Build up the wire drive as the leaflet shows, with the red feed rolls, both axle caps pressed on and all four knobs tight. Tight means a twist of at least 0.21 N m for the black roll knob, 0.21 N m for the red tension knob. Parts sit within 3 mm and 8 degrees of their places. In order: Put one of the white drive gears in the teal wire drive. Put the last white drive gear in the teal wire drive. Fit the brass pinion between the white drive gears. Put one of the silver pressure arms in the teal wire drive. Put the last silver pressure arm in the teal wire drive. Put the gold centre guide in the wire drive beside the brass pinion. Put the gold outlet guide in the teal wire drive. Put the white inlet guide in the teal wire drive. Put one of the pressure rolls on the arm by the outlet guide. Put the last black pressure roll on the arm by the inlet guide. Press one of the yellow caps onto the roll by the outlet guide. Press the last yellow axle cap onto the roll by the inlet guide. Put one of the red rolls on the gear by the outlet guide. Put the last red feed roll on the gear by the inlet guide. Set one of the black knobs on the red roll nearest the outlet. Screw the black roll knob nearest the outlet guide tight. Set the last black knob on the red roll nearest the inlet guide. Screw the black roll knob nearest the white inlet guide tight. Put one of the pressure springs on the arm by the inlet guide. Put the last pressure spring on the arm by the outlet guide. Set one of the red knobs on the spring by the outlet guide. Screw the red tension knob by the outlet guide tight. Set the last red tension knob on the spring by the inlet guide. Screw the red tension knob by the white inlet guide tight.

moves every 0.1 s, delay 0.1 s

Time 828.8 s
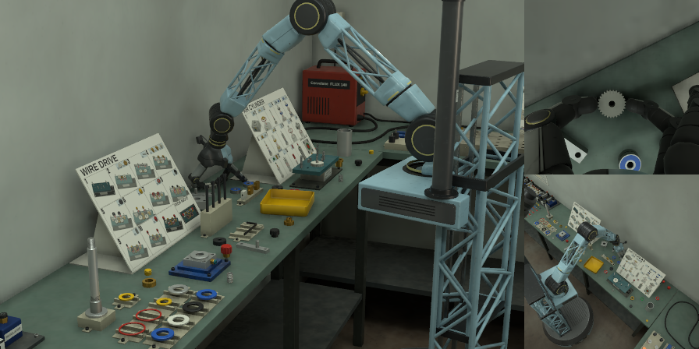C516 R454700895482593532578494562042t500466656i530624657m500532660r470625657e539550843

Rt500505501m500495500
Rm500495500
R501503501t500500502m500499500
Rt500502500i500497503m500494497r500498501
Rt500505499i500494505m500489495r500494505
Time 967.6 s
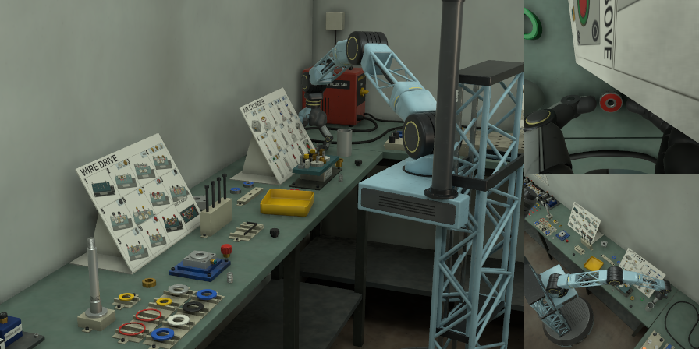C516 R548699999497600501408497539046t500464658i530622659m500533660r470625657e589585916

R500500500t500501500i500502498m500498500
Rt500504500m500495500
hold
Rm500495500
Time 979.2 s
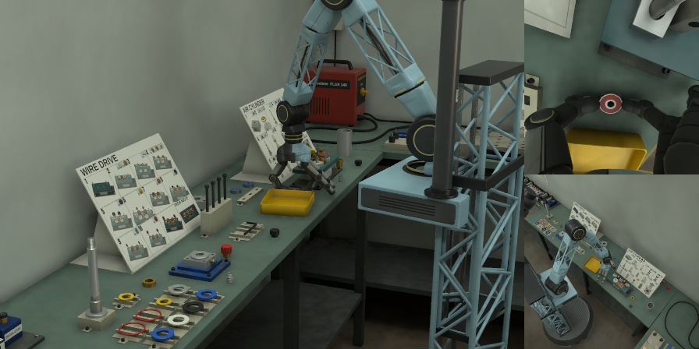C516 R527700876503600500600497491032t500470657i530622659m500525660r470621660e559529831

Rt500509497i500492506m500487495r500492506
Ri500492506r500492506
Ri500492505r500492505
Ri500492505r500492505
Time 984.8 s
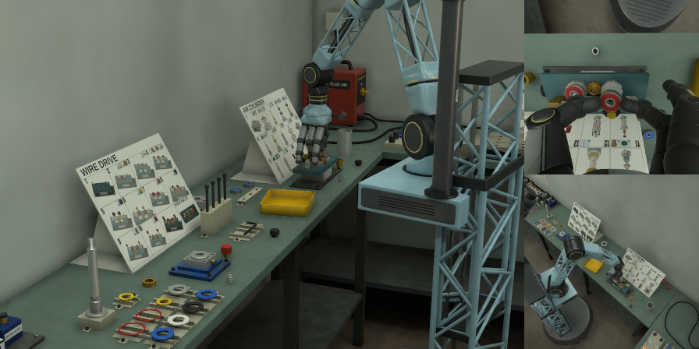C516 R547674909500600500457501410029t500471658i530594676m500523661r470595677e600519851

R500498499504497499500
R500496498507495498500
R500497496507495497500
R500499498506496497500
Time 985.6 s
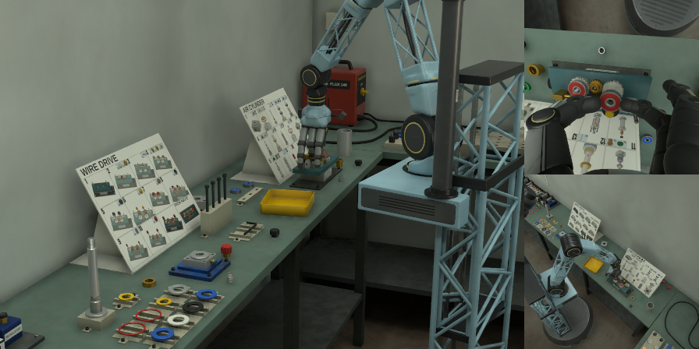C516 R547673908504599512465512407029t500471658i530594676m500523661r470595677e598517846

hold
hold
hold
R500503500
R500508500499500501500
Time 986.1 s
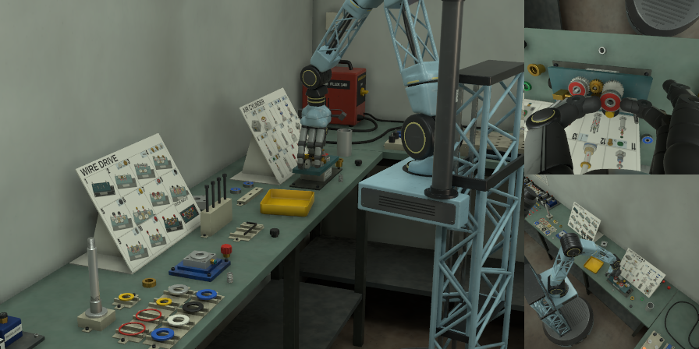C516 R547673908504599512465512407029t500471658i530594676m500523661r470595677e598518846

R500510501
R501510501
R500508499
R500507499
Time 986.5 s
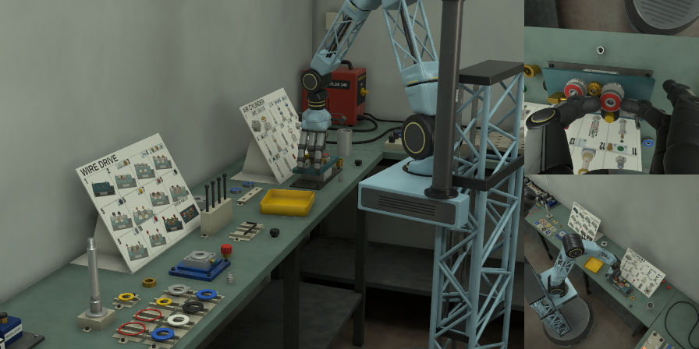C516 R548678908503599511465511407029t500471658i530594676m500523661r470595677e596519849

hold
hold
hold
hold
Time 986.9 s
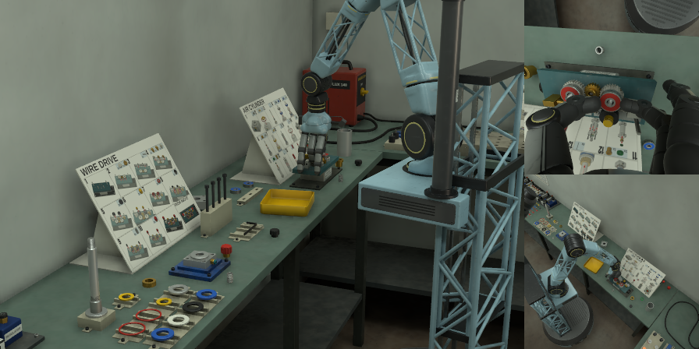C516 R547679908503599511465511407029t500471658i530594676m500523661r470595677e596519850

R500502500
R500504500t500507496m500490496
R500503500t500503499m500497499
Rt500499500m500501500
hold
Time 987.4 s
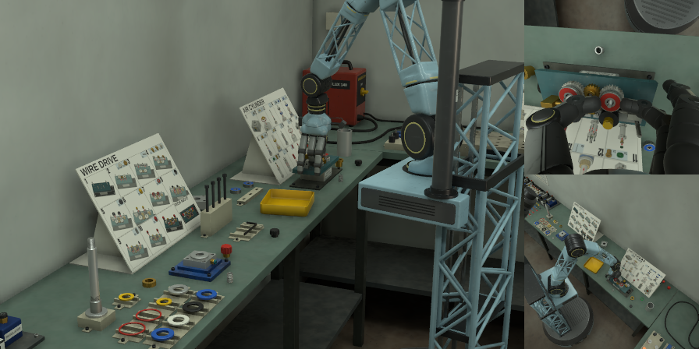C516 R547680909503599511465511407029t500471658i530594676m500523661r470595677e595520850

Rt500499500m500501500
Rt500498500m500501500
Ri500504498m500503500r500504498
hold
R500499500t500500499i500512494r500512494
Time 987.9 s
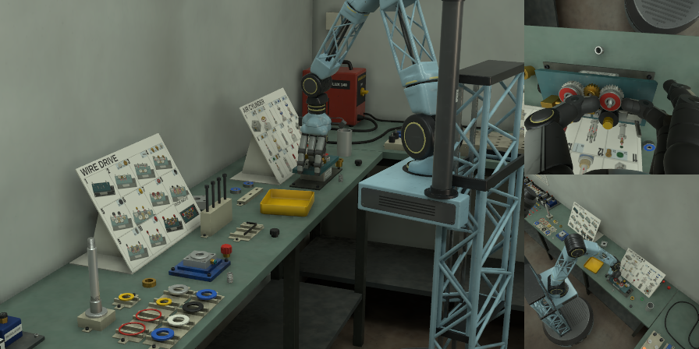C516 R547680908503599511465511407034t500469658i530597675m500527661r470597676e595520850

R500494500t500501500i500515492r500517490
R501488501t500501500i500520488m500501499r500519487
R504481504500499500500t500499500i500514491m500502499r500515490
R508476510499499500500i500511492r500512491
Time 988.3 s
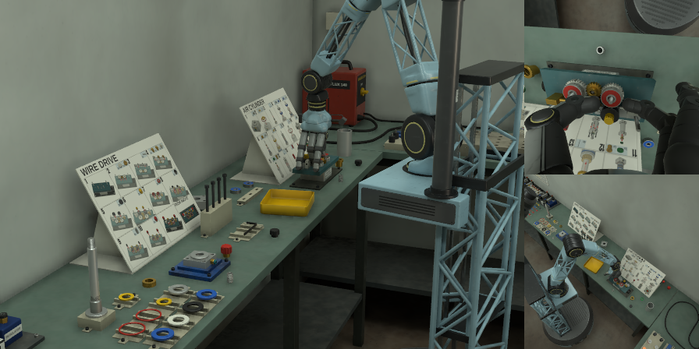C516 R548676909503599511465511407035t500470658i530614665m500528660r470614665e597519849

R517476521498499500500t500499500i500508494m500501500r500508494
R526480532498499501500i500506495
R532489540498499501500
R535495544497499500500r500501499
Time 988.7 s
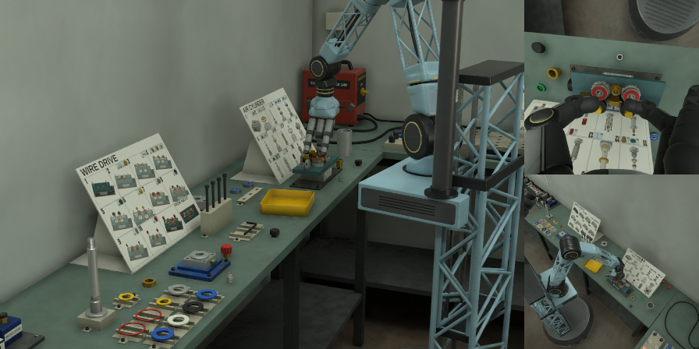C516 R556667919502600509466509406037t500469658i530624658m500529660r470624658e604517847

R536499546497498500500i500503497
R536500546498498500500
R537500545498499500500
R536500545498499501500
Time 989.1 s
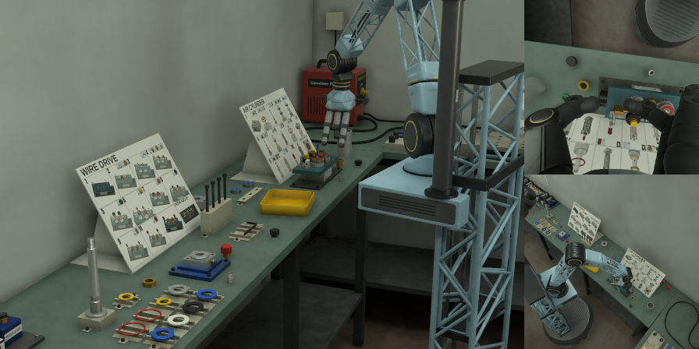C516 R574666942501600503469504405037t500469658i530622660m500529660r470623658e611521860

R536501545498499501500r500502498
R535504542498499500500i500504496
R527518533499499500500
R518534523500499500500
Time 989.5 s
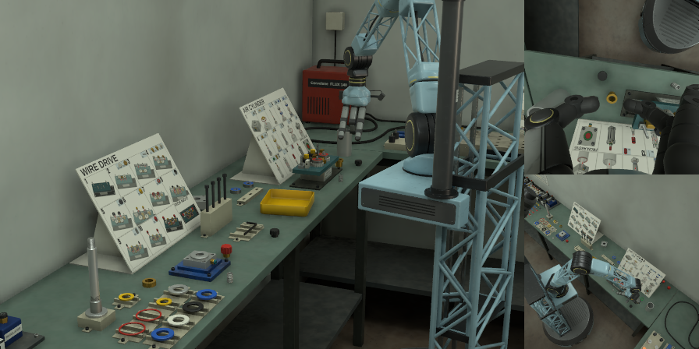C516 R588670960500600500471500404037t500469658i530622660m500529660r470623659e617528874

R509538511i500503497
R502534503
R499524499
R499516499
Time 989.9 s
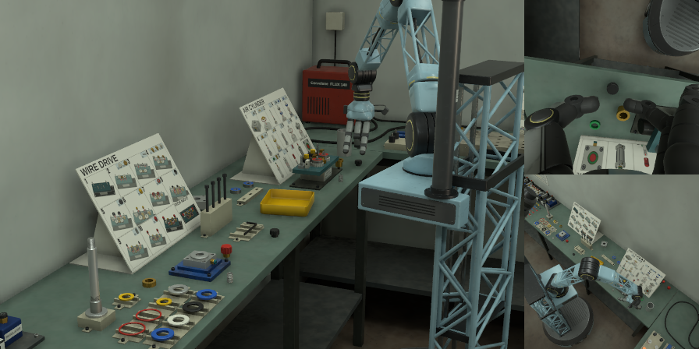C516 R591684963500600500472500404037t500469658i530621660m500529660r470623659e617535883

Ri500503497
R500502499
hold
Ri500503497
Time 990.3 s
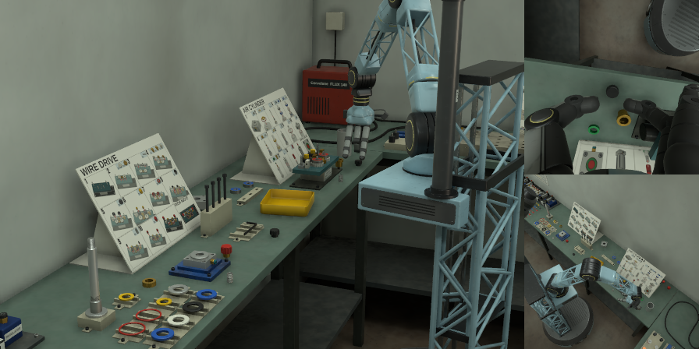C516 R591686962500600500471500404037t500469658i530620661m500529660r470623659e617536884

hold
Ri500503497
Ri500503497
Ri500503497
R500500500i500506494
R500504500
R499508500
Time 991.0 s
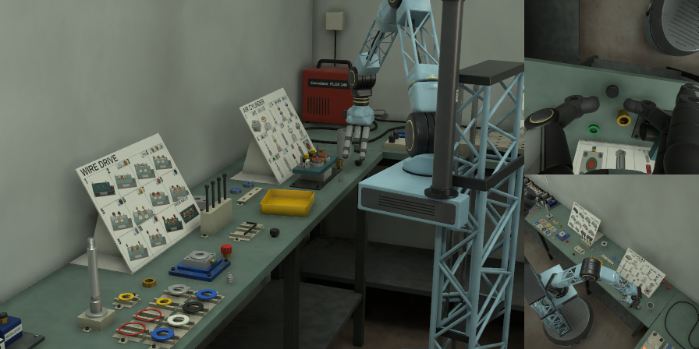C516 R591686962500600500471500404037t500469658i530618663m500529660r470623659e617536884

R498513499
R498516499
R499517499
R499515500
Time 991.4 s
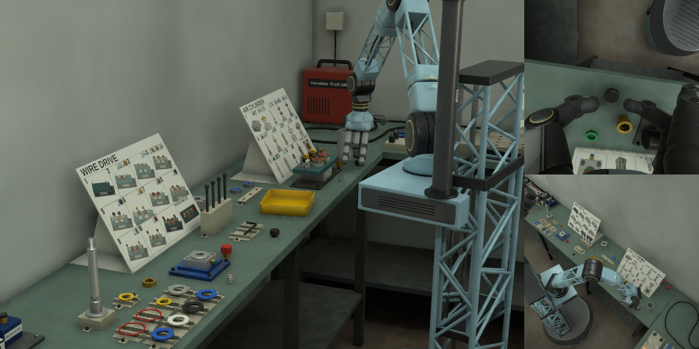C516 R590693962500600500471500404037t500469658i530619662m500529660r470623659e616539888

R500511500
R500508500
R500505500
hold
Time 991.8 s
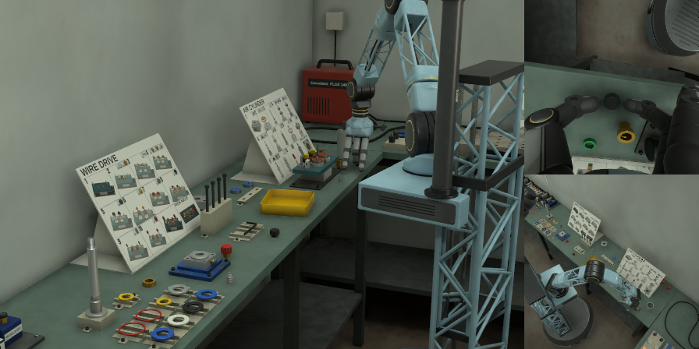C516 R590697962500600500471500404037t500469658i530619662m500529660r470623659e616541890

hold
Rt500502500m500498500r500502498
Rt500505500m500495500
Rm500495500
Rt500504500m500495500
